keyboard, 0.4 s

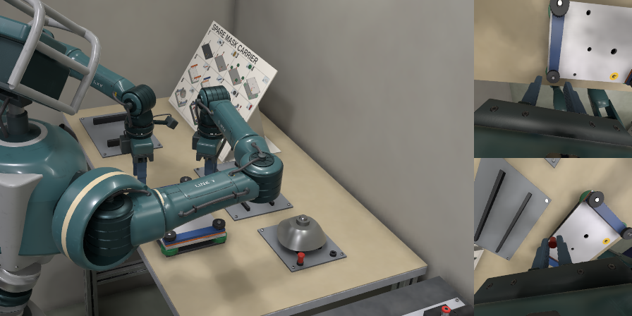R -7 893 1429, 1 100 0, -22 0 -97, 16. L -181 911 1443, 0 100 1, 31 1 -95, 43. Base. Camera 1002, 3 50 86, 100 -6 0

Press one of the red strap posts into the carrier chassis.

R> a34 f34 w18 q8 x15
